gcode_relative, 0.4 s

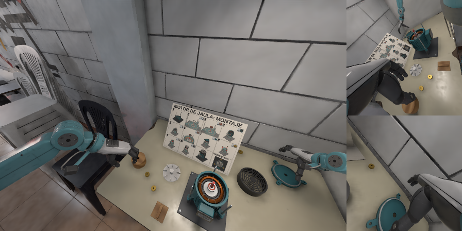R 408 -590 876, 0 0 -100, 96 -27 0, 96, tips 15 -29 113, 21 123 113, 4 123 114. L 388 181 986, 0 0 -100, -33 94 0, 48, tips 15 -16 125, 24 -78 125, 6 -79 126. Base. Camera 136 -3 1431, 77 -3 -63, -4 -100 0

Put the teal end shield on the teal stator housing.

T1 G91 G1 X-11.9 Y-24.8 Z-31.3 A0.0 B-0.1 C-13.4 S96.0
T2 G91 G1 X0.0 Y0.0 Z0.0 A0.0 B0.0 C0.0 S47.9
